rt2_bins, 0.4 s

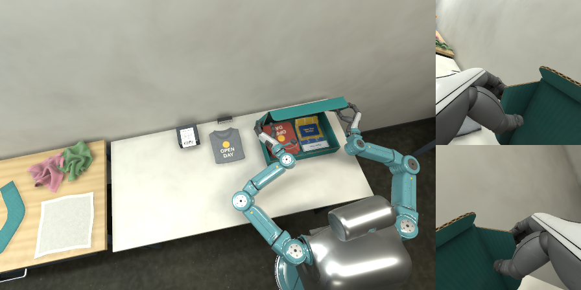R 749 -199 241, 93 30 -22, 34 -93 15, 36, tips 16 24 124, 22 75 125, 5 74 124. L 748 194 241, 93 -30 -22, -33 -93 -14, 36, tips 16 -24 125, 21 -76 125, 4 -74 125. Base. Camera 170 503 1344, 43 -4 -90, -20 -98 -5

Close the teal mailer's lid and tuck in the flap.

0 135 124 132 124 130 142 121 128 127 128 128 126 128 128 127 130 136 132 132 132 129 115 121 128 130 128 128 132 129 127 129 129 128 128 128
